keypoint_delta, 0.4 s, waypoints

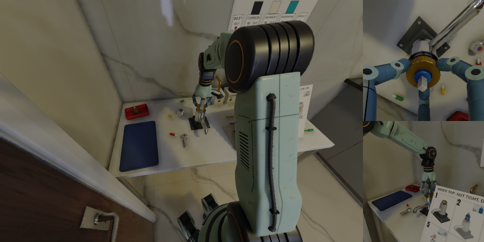R 112 489 550, 0 100 1, -94 0 -35, 43, tips 0 -30 145, 25 14 146, -25 16 146. Base. Camera 632, 0 74 67, 100 0 0

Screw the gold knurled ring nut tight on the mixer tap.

R500499501482501450518500545t500533483i461479473m538476472 B500500500
